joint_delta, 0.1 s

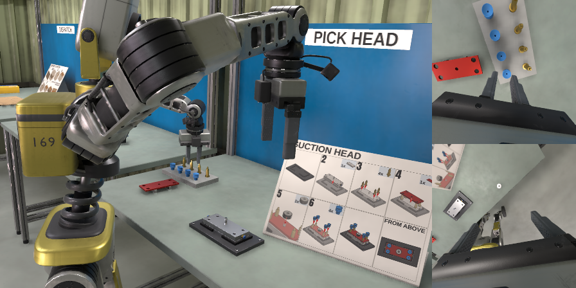R joints 146 56 -123 104 -58 99 -138, 380 -280 376, 0 0 -100, 0 -100 0, 110. L joints 103 90 -119 112 -104 79 -64, 331 466 98, -1 15 -99, 100 4 0, 28. Torso joints 482. Base. Camera 133 -929 563, 19 94 -27, 98 -19 3

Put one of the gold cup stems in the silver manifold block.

R500500500500500500500500 L494545523418534481334500 B500500500
